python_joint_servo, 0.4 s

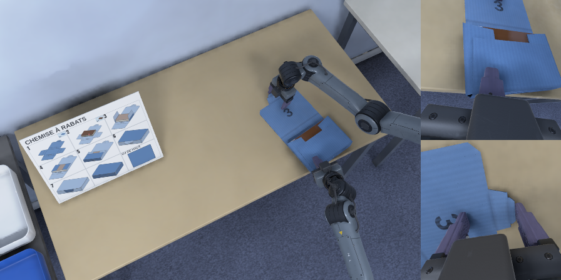R joints 42 27 28 48 -63 -92 -18, 569 -573 18, 7 -7 -99, 68 -73 10, 75. L joints 41 -2 -72 85 -29 -37 62, 416 -299 55, 29 -75 -59, -87 -47 17, 0. Torso joints 376. Base. Camera 731 349 1520, 5 -42 -90, -99 -12 0
right.servo_j([0.731, 0.473, 0.488, 0.839, -1.098, -1.602, -0.320])
right.gripper.move(0.075)
left.servo_j([0.710, -0.041, -1.256, 1.477, -0.503, -0.649, 1.076])
left.gripper.move(0.000)
torso.move(0.376)
base.move(0.000, 0.000, 0.000)

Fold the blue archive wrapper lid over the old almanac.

right.servo_j([0.573, 0.442, 0.458, 1.103, -1.132, -1.544, -0.224])
right.gripper.move(0.072)
left.servo_j([0.705, -0.038, -1.262, 1.477, -0.503, -0.654, 1.076])
